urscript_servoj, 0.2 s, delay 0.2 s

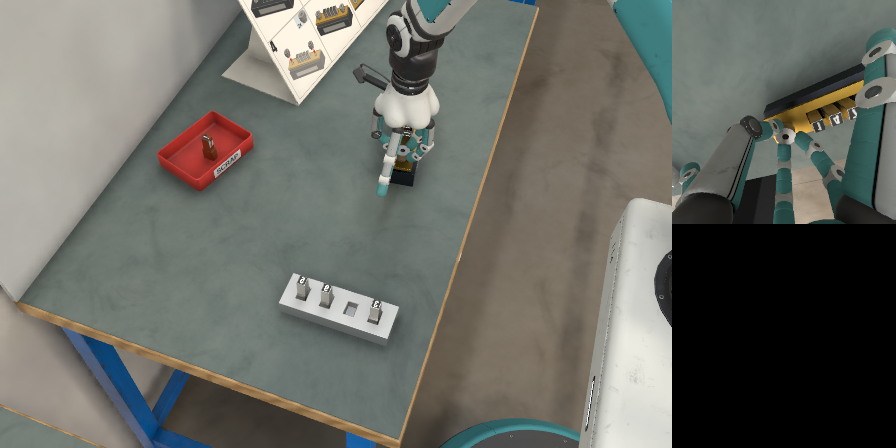R joints 41 55 93 1 32 120, 486 -369 923, 1 0 -100, -95 -31 -1, 22, tips 0 -15 148, 112 -36 130, 14 16 149, -11 16 149, -113 -37 129. Torso joints 863. Base. Camera 305 443 1783, 21 -57 -80, -94 -35 0
servoj([0.7174, 0.9677, 1.6163, 0.0108, 0.5502, 2.1014])
rq_move(220)
set_thumb([0.000, -0.015, 0.148])
set_index([0.112, -0.036, 0.130])
set_middle([0.014, 0.016, 0.149])
set_ring([-0.011, 0.016, 0.149])
set_little([-0.113, -0.037, 0.129])
set_torso([0.863])
set_base([0.000, 0.000, 0.0000])

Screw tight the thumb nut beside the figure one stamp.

servoj([0.7170, 0.9684, 1.6185, -0.0034, 0.5513, 2.8158])
rq_move(244)
set_thumb([0.000, -0.012, 0.145])
set_index([0.112, -0.036, 0.129])
set_middle([0.010, 0.014, 0.147])
set_ring([-0.010, 0.013, 0.148])
set_base([0.000, 0.000, -0.0003])
